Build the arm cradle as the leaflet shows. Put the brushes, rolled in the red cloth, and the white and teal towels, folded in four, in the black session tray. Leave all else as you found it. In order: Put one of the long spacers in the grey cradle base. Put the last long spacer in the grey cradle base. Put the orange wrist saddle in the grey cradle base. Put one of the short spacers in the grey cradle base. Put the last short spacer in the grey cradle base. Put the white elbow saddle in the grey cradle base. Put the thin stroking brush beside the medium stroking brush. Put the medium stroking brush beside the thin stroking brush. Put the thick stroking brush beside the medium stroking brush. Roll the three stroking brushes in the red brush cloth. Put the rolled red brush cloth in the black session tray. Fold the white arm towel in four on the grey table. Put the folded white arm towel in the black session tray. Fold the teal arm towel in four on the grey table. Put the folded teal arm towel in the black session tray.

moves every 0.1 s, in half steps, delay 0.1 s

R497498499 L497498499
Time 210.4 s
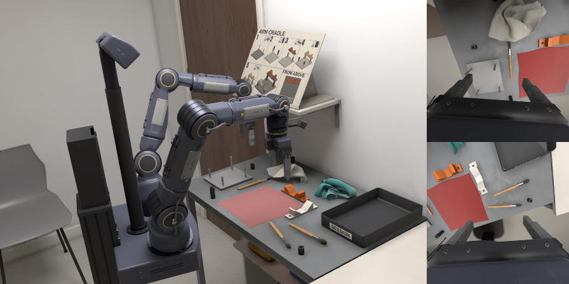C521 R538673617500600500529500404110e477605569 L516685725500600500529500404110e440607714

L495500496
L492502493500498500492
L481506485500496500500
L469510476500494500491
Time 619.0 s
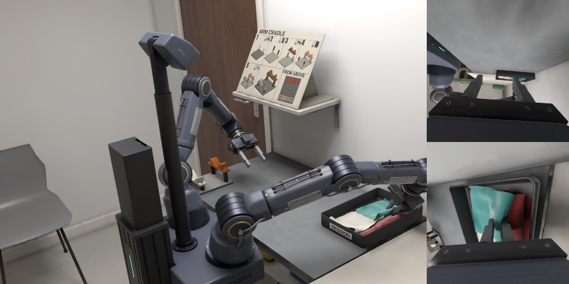C521 R634723619471584546545554429016e578657567 L523698695543559431585500553066e470610685

R505480488 L493494499500500500505
R507476487 L493494499
R506474486499500498500 L491494500
R505472484496500497500 L489492501
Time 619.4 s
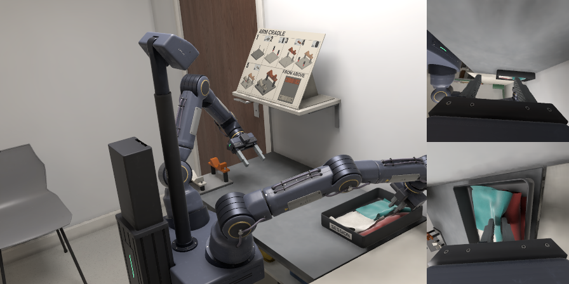C521 R636719617472584545545554428016e578656567 L522697695543559431585500553071e469609685

R501468486493500495504 L487490500
R500468491489500492500 L485490501
R498468492486500491500 L483488502500500500506
R495466496486500491500 L481488503
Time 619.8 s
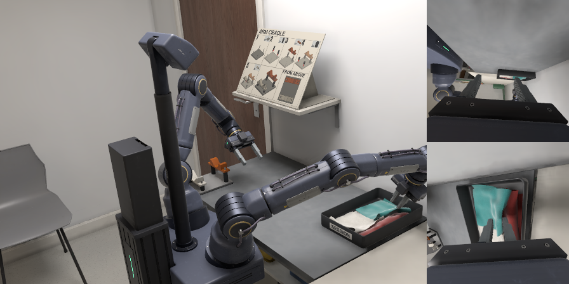C521 R636712614476589539547546425020e576650567 L519695696543559432585500553077e467608684

R491468496486500491508 L481486503500500500504
R487472498489500492500 L480486504
R484472500489500492510 L478486505500500500504
R480472501489500492500 L475484504
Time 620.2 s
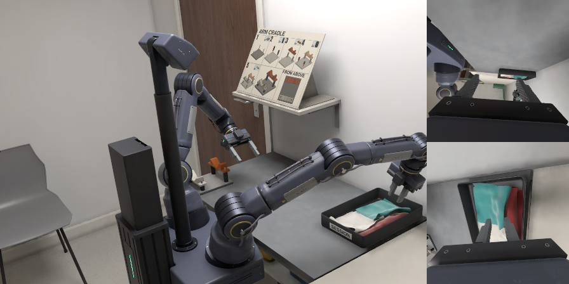C521 R634706614481593530550536421038e572641568 L515693697543559432585500553085e463607684

R479474500490500494509 L473482505500500500505
R479474500490500494500 L475480504
R480474501487500493510 L475482504500500500505
R480472504489500492500 L477484503
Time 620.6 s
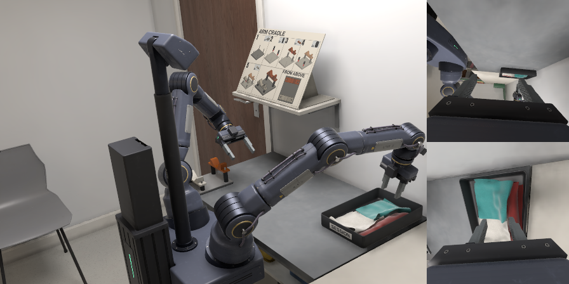C521 R630701614486596523551527419054e568635568 L510689698543559432584500554095e459605683

R479472502490500494509 L479484502500502500504
R478472501490500494500 L479484502
R478474501490500494510 L480484504500500500503
R477474499490500494500 L481486503
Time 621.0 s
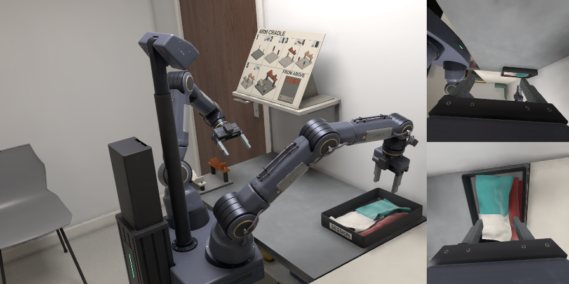C521 R625694615491599515552517416076e562626570 L505685699543559431585500553102e454604682

R476474497491500496509 L485488501500500500503
R477474499493500495500 L487488500
R477476499493500495509 L487490500
R475476500491500496500 L485492501
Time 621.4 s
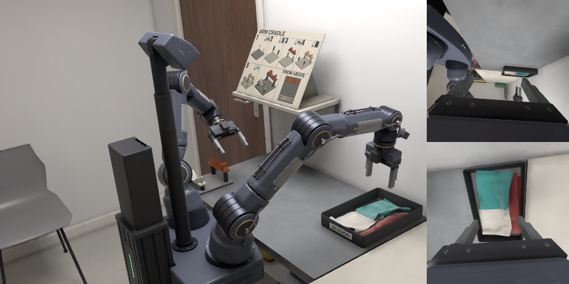C521 R620689615495600509553510416094e556620570 L502683699543559431585500553105e452603681

R477476499491500496509 L486492503500500500503
R478474501493500495500 L489492501
R479478500493500495505 L491492500
R483482498494500497500 L493494499
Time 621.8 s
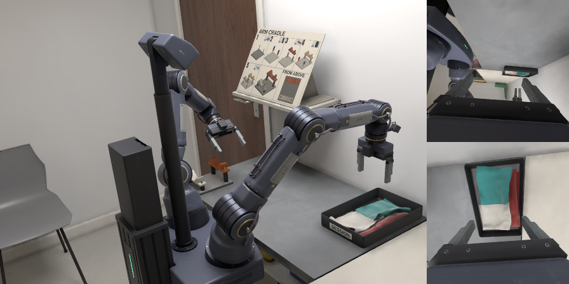C521 R616684615499600502553502415108e552616570 L500682700543559432585500553108e450603680

R486486499 L496496500
R490490499497500499500 L497496499
hold
L497498499
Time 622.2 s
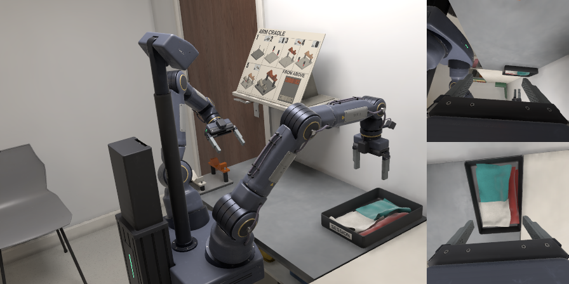C521 R614682615500600500553500415108e550615570 L499681700543559431585500553108e450603680

hold
hold
hold
hold
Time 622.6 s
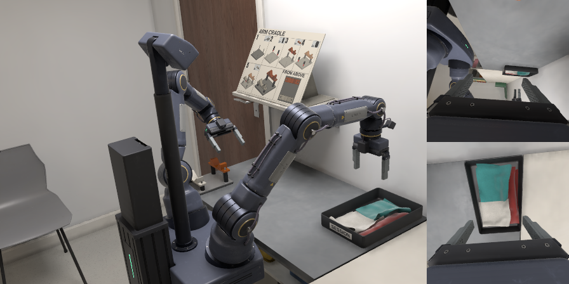C521 R614682615500600500553500415108e550615570 L499681700543559431585500553108e450603680

hold
hold
hold
hold
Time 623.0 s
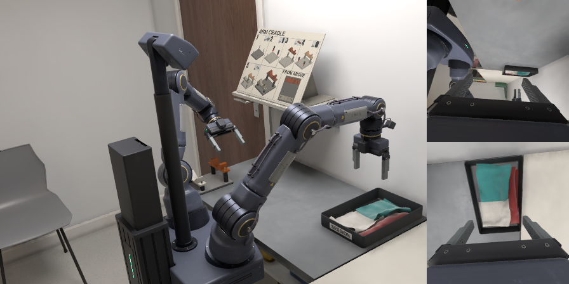C521 R614682615500600500553500415108e550615570 L499681700543559431585500553108e450603680

done
